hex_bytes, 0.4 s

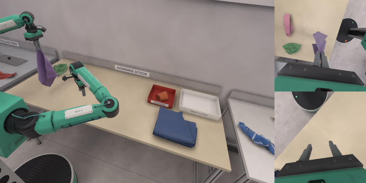R -364 703 845, 0 100 1, -60 -1 80, 61. L -710 473 1053, 0 100 1, -29 1 -96, 4. Base. Camera 901, 4 62 78, 100 -7 0

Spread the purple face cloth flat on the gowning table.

800800800800800800721800800800800800800FFF800800800
